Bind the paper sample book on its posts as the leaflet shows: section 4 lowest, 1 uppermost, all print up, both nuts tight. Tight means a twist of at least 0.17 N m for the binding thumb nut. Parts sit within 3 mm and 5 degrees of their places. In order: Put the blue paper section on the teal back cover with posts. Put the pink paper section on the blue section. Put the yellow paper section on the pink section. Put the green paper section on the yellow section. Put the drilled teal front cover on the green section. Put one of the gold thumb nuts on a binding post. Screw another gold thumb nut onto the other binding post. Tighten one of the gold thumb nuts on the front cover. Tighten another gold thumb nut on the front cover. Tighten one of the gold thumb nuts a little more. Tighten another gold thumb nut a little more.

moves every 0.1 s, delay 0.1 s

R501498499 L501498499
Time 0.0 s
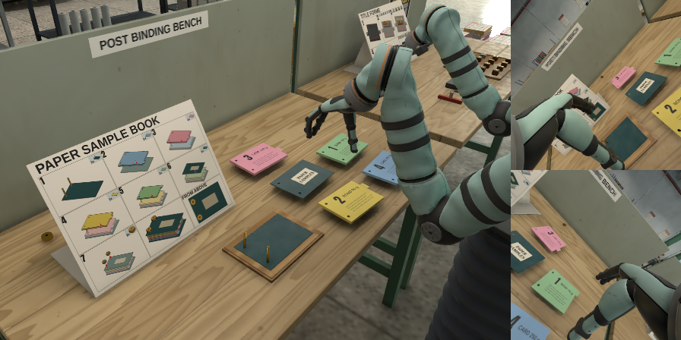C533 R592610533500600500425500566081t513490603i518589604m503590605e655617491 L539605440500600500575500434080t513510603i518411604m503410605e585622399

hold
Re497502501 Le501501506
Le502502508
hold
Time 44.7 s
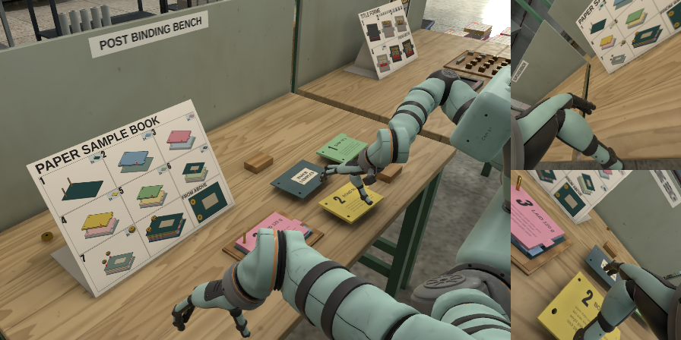C533 R559661469505600502430502572081t513469589i518610589m504610591e622604508 L484642356500600500598500480080t513510603i518411604m503410605e552583293

R510507506
R506503502
R503500500
hold
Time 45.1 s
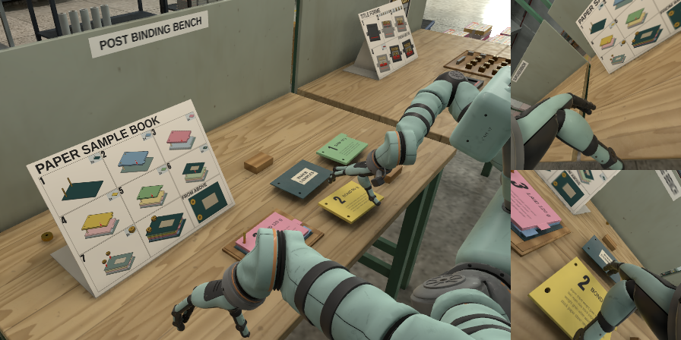C533 R564664473505600502430502572081t513469589i518610589m504610591e627606510 L484642356500600500598500480080t513510603i518411604m503410605e552583293

hold
hold
R501507501
R502515502
R503514501500501501500
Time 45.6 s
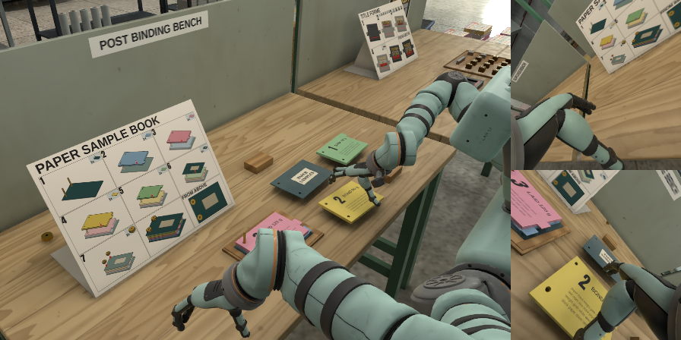C533 R564665473506600502430502572081t513469589i518610589m504610591e627607510 L484642356500600500598500480080t513510603i518411604m503410605e552583293

R502510501
R501505500
hold
hold
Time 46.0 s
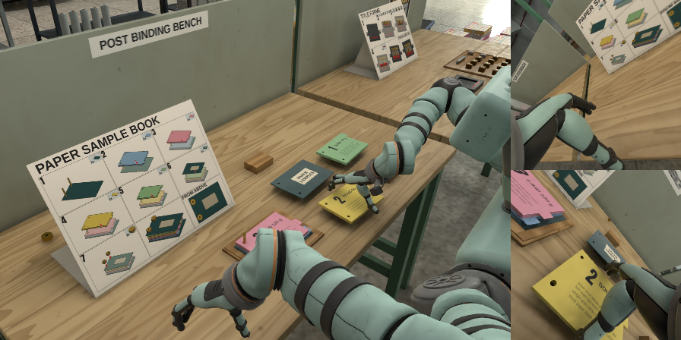C533 R564671473505600502431502572081t513469589i518610589m504610591e626610511 L484642356500600500598500480080t513510603i518411604m503410605e552583293

Rt500502502i500498502m500498502
Rt500504504i500495504m500495504
Rt500504504
Rt500504503i500497503m500495504
Ri500497503m500496504
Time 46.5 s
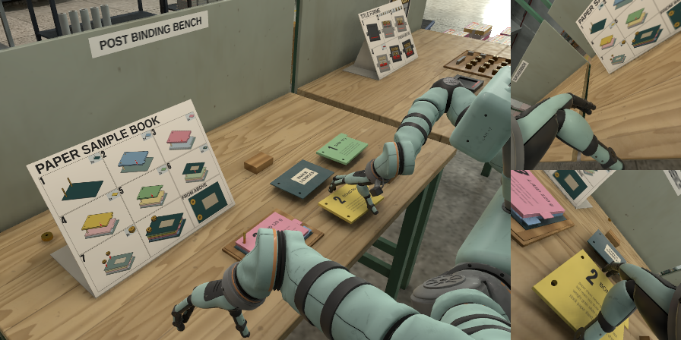C533 R564671473505600502431502572081t513472592i518606593m504606594e626610511 L484642356500600500598500480080t513510603i518411604m503410605e552583293

Ri500497503m500496504
Rt500502501i500496503m500495503
Rt500503502i500495504m500494504
Rt500503502i500495503m500494503
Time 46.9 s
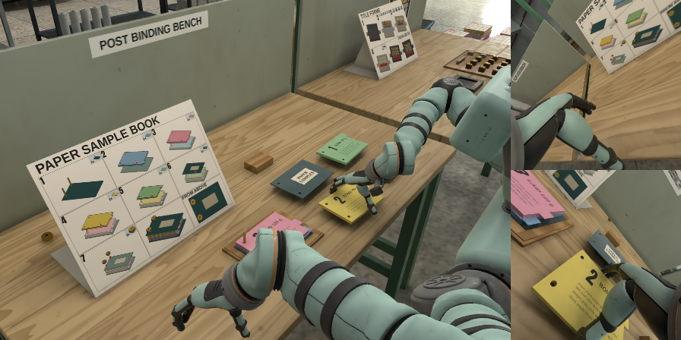C533 R564671473505600502431502572081t513475594i518603596m504602598e626610511 L484642356500600500598500480080t513510603i518411604m503410605e552583293

Rt500503502i500494503m500495503
Rt500503502i500494503m500494503
Rt500503502m500495503
Ri500502499m500499500
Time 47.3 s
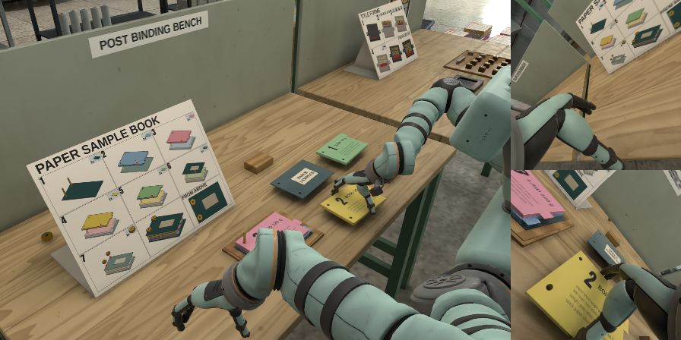C533 R564671473505600502431502572081t513479597i518596600m504596602e626610511 L484642356500600500598500480080t513510603i518411604m503410605e552583293

R502499500t500504501i500499500m500499499
Rt500507503i500495502m500497500
Rt499509503i499492503m500494501
Rt499508503
Rt499509503i500491503m500492502
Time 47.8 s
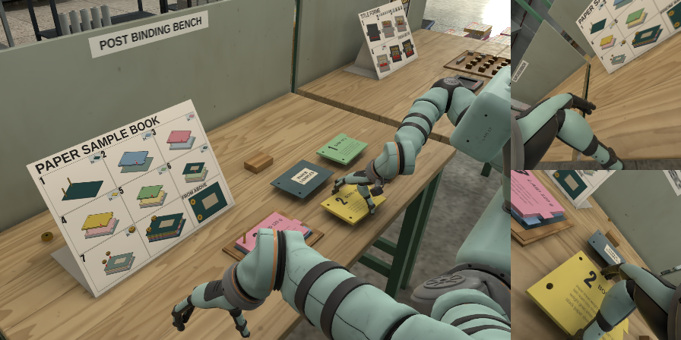C533 R564671473505600502431502572081t513482599i518596600m504596602e626610511 L484642356500600500598500480080t513510603i518411604m503410605e552583293

hold
R501498500
R501496500
R501490500
R500483499
R494476496
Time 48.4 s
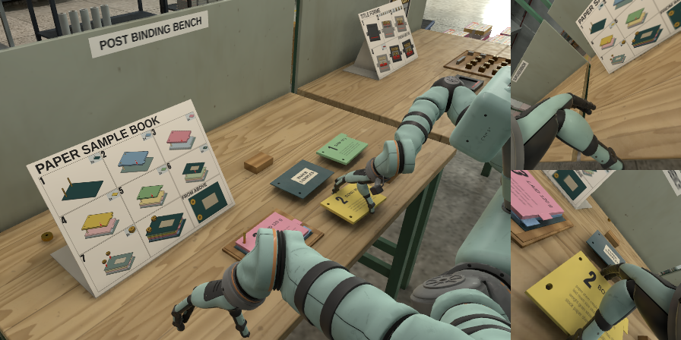C533 R564670473505600502431502572081t513482599i518595600m504595602e626609511 L484642356500600500598500480080t513510603i518411604m503410605e552583293

R486473491
R474481484500498500500
R463490478500497500500
R459496475500497501500e459506480
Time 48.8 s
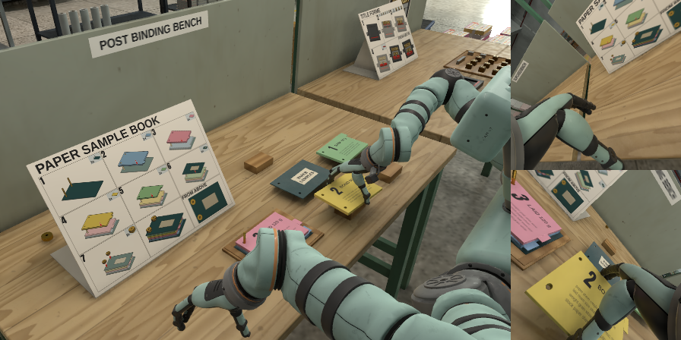C533 R557660469505600502430502571081t513482599i518595600m504595602e620603507 L484641356500600500598500480080t513510603i518411604m503410605e552583293

R458498475e460512479
R459499475499498501500e462511476
R460500475499497501500t498507503
R461499476500497502500
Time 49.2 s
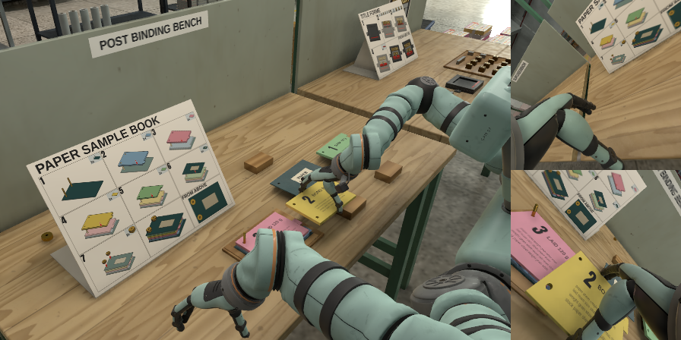C533 R538659459506600502428503569081t513482599i518595600m504595602e602606497 L484642356500600500598500480080t513510603i518411604m503410605e552583293

R463499478500498502500
R469499481499498501500
R476499485
R483499490500499502500
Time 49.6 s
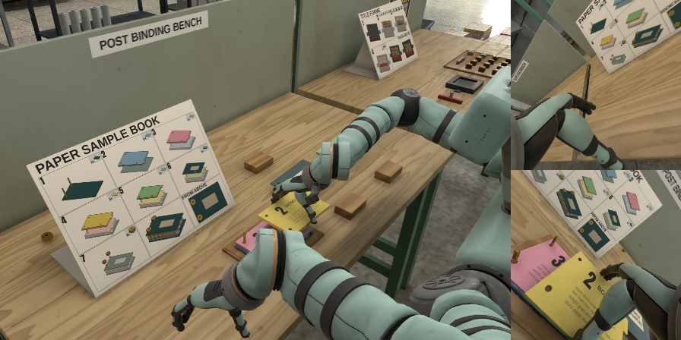C533 R521660449506600502426503567081t512480599i518594600m504594603e590609486 L484642356500600500598500480080t513510603i518411604m503410605e552583293

R489499493
R495499496500499501500t501509503
hold
hold
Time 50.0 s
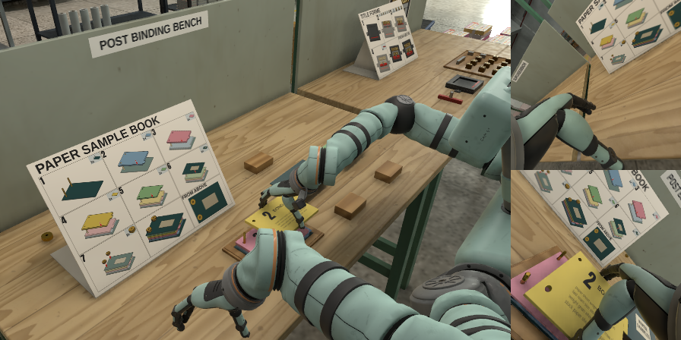C533 R515660446505600502425502566081t512480599i518594600m504594603e586610481 L484642356500600500598500480080t513510603i518411604m503410605e552583293

hold
hold
R496498494
R490498488
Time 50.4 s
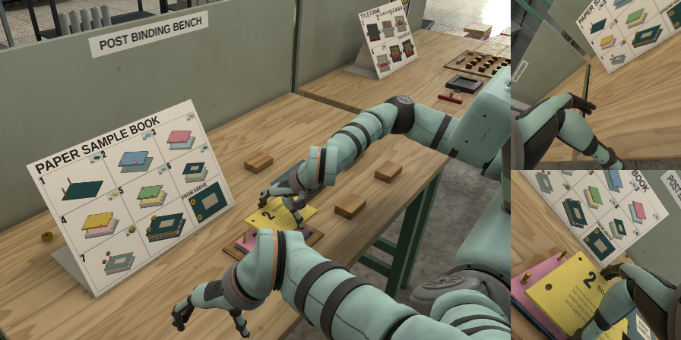C533 R515660446504600502424502566081t513481599i518594600m504594603e586610481 L484642356500600500598500480080t513510603i518411604m503410605e552583293

R490499488501500500500
R493499491
R497500495
R500502499t498508503
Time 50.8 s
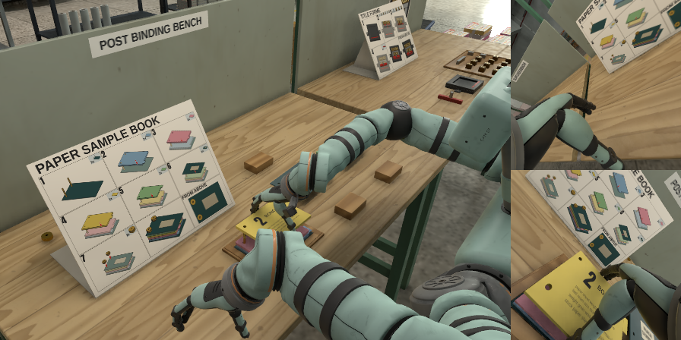C533 R510660441505600503425502566081t514481599i518594600m504594603e583611475 L484642356500600500598500480080t513510603i518411604m503410605e552583293

R501503500
R501503500
R502503500
R502503500
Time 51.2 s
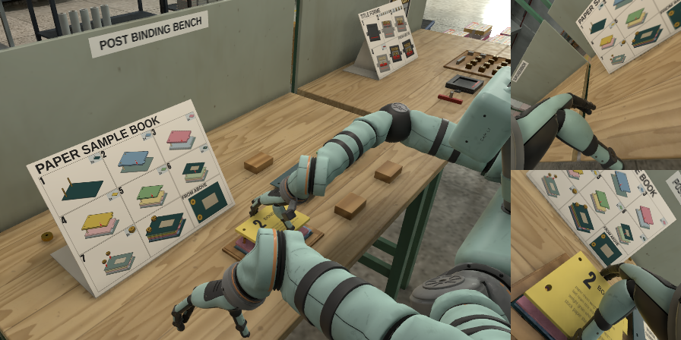C533 R510662441505600503425502566081t513480599i518594600m504594603e582612474 L484642356500600500598500480080t513510603i518411604m503410605e552583293

hold
hold
hold
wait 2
R501505500500500499500t500507503i499493503
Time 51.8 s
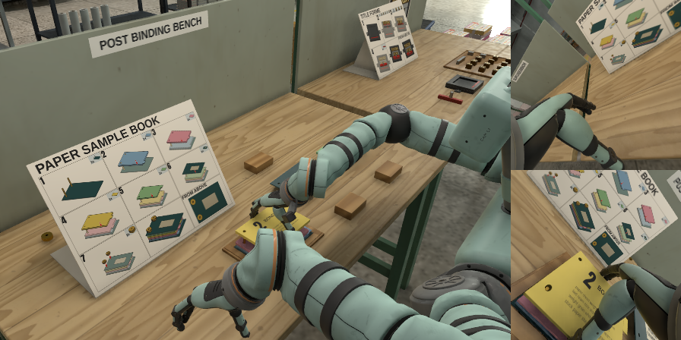C533 R510663441505600503425502566081t513480599i518594600m504594603e582613475 L484642356500600500598500480080t513510603i518411604m503410605e552583293

R501511499
R502512499
R502510500
R502506501
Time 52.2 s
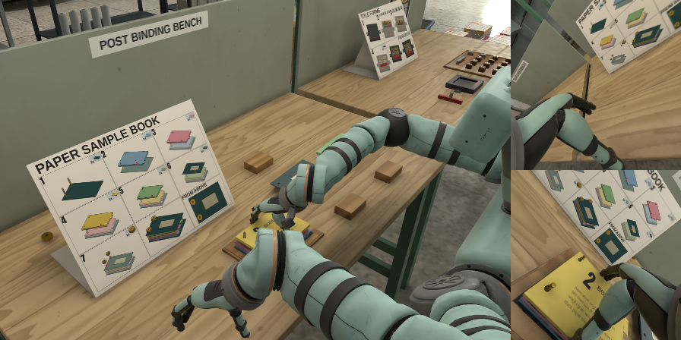C533 R510667440506600503425503566081t513480598i518594601m503593603e581615474 L484642356500600500598500480080t513510603i518411604m503410605e552583293

hold
hold
hold
hold
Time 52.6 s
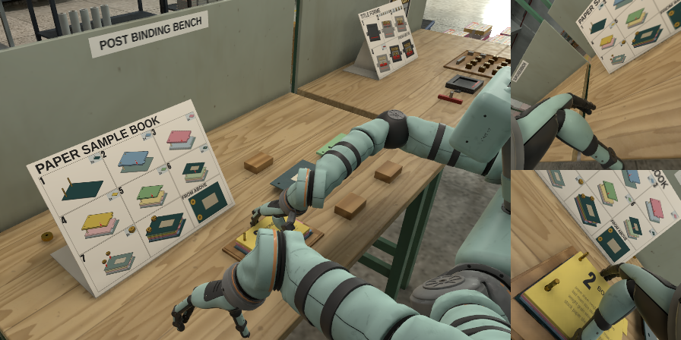C533 R510670441505600503425502566081t513479598i517594601m503594603e581617474 L484642356500600500598500480080t513510603i518411604m503410605e552583293

Rt499504502i500497501m500497501
Rt499500500i500500501m500500501
Rt500499499i500501499m500501499
Rt499498499i500501499m500501499
Rt499498498i500502498m500502498
Rt502497498i500503498m500503498
Rt500495495i500507495m500509494
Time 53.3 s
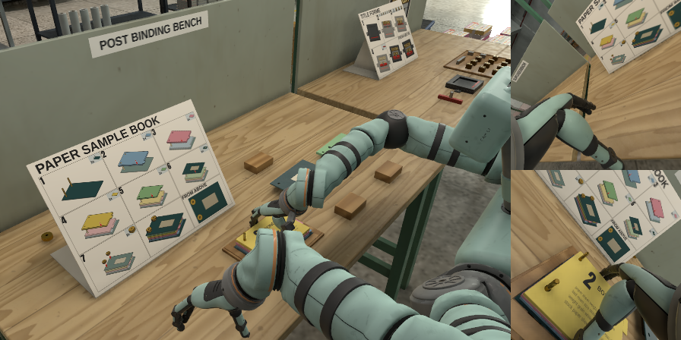C533 R510670441506600503425502566081t512477597i518597599m503596601e581617474 L484642356500600500598500480080t513510603i518411604m503410605e552583293

Rt500497497
Ri500505497m500506496
hold
hold
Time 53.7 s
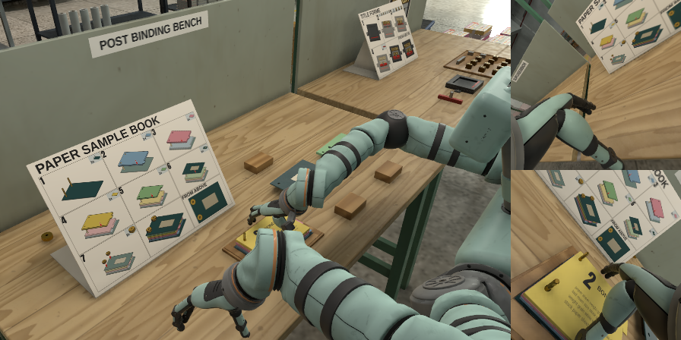C533 R510670441506600503425503566081t512473594i518604595m503605596e581617474 L484642356500600500598500480080t513510603i518411604m503410605e552583293

hold
R501488500t500495495i500506495m500506495
R503478502
R510475514
R517477526
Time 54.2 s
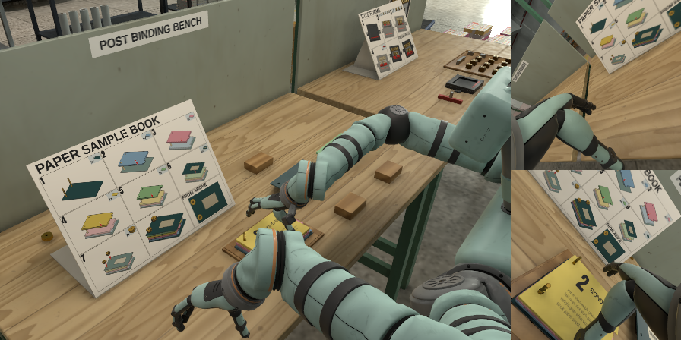C533 R511665441506600503425502566081t512470590i518608591m503609592e582614475 L484642356500600500598500480080t513510603i518411604m503410605e552583293

R522485536
R525494543
R527498545500499499500e530507537
R528498544
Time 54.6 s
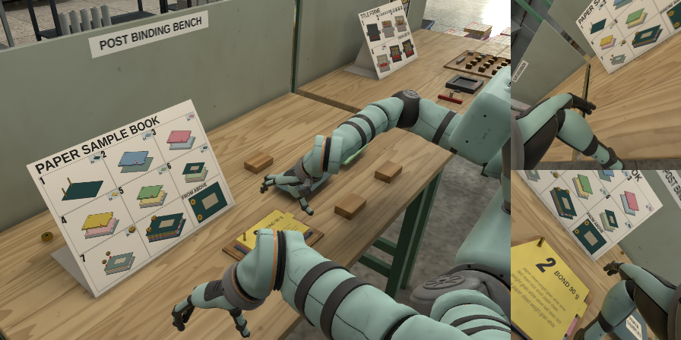C533 R521659458505600503424502565081t512469589i518610590m503611591e592610489 L484642356500600500598500480080t513510603i518411604m503410605e552583293

R527498544
R527499545500499500500
R527499545
R528499544
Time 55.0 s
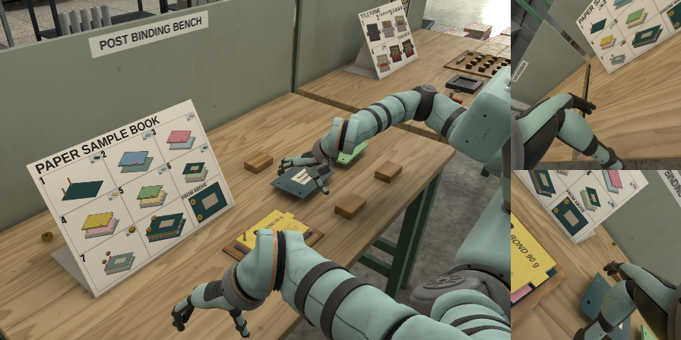C533 R532659478505600503423502564081t512469589i518610590m503611591e608613503 L484642356500600500598500480080t513510603i518411604m503410605e552583293

R527498544500499499500
R527499544
R527499544
R527498544501500500500
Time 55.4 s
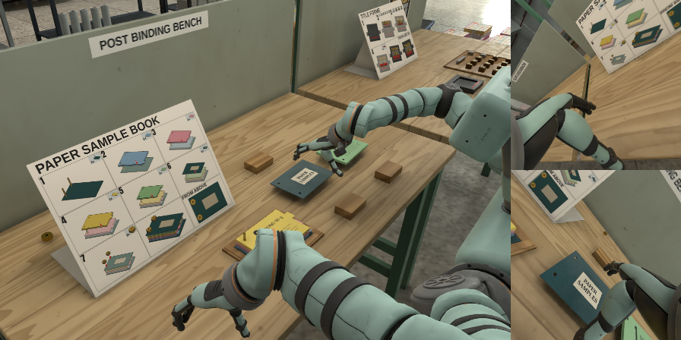C533 R544659498505600502422503563081t512469589i518610590m503611591e627615512 L484642356500600500598500480080t513510603i518411604m503410605e552583293

R526498544
R526498543500499500500
R526499543
R526499543
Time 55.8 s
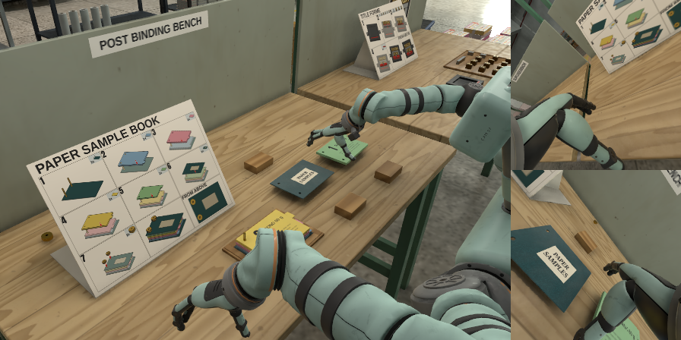C533 R556659517505600503422502562081t512469589i518610590m503611591e644616515 L484642356500600500598500480080t513510603i518411604m503410605e552583293

R525500541
R523502538500499500500
R519505531
R515507523501500500500
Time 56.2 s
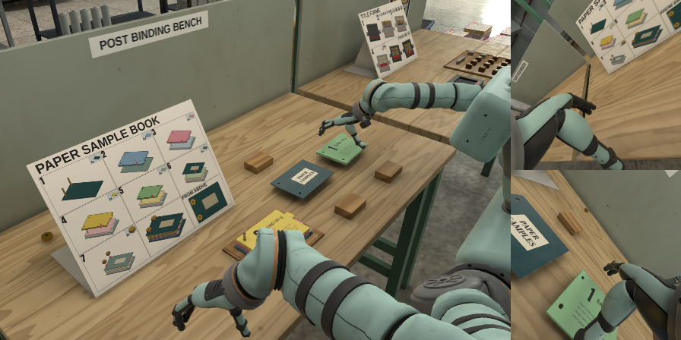C533 R566660535505600503421502561081t512469589i518610590m503611591e657616515 L484642356500600500598500480080t513510603i518411604m503410605e552583293

R510508514
R506506508
R503502503
hold
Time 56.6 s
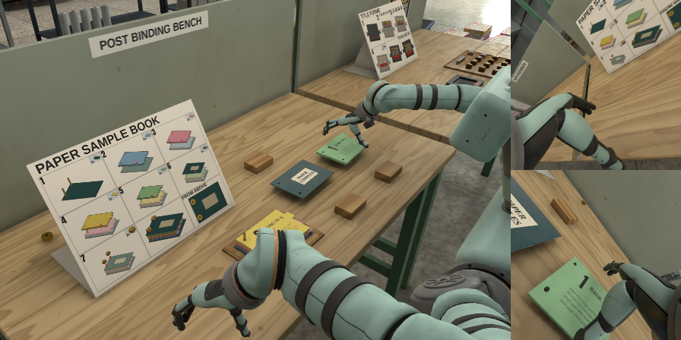C533 R570664541505600503421502561081t512469589i518610590m503611591e661617515 L484642356500600500598500480080t513510603i518411604m503410605e552583293

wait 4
R500499499
hold
R500499499
hold
hold
R501507499
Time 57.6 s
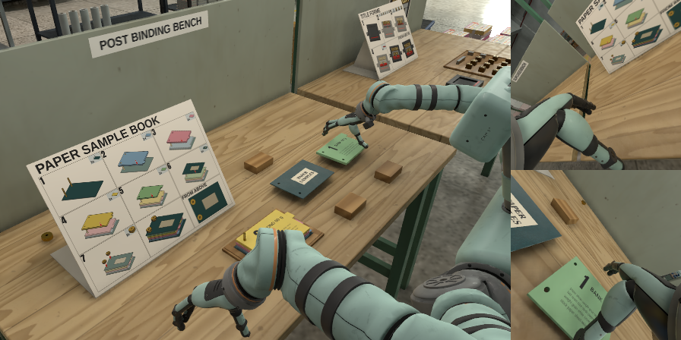C533 R570664541505600503421502561081t512469589i518610590m503611591e660618515 L484642356500600500598500480080t513510603i518411604m503410605e552583293

R501514500
R502514501500501501500
R502510500
R501505499
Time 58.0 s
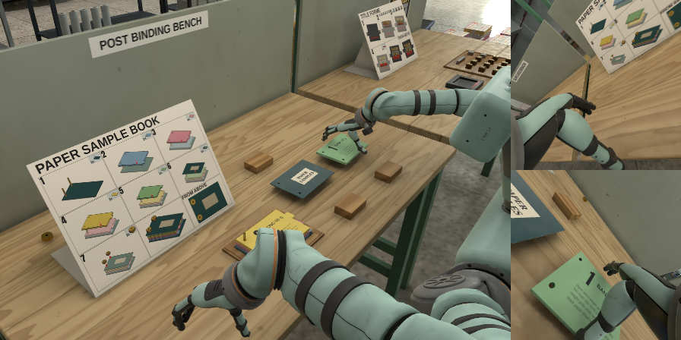C533 R570670541505600503422502562081t512469589i518610590m503611591e660620515 L484642356500600500598500480080t513510603i518411604m503410605e552583293

hold
hold
hold
Rt500505504i500495504m500495504
hold
